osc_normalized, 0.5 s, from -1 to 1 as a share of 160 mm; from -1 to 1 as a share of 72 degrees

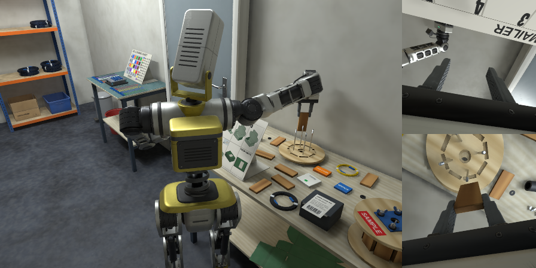R 383 -634 1009, -1 0 -100, 26 97 -1, 45. L 312 -225 1121, 50 -87 0, 87 50 0, 65. Base. Camera -932 86 1620, 88 -11 -46, -13 -99 -2

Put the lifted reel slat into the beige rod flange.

[-0.004, -0.004, -0.375, 0.000, 0.000, 0.000, 0.36, 0.000, 0.000, 0.000, 0.000, 0.000, 0.000, -0.18, 0.000, 0.000, 0.000]
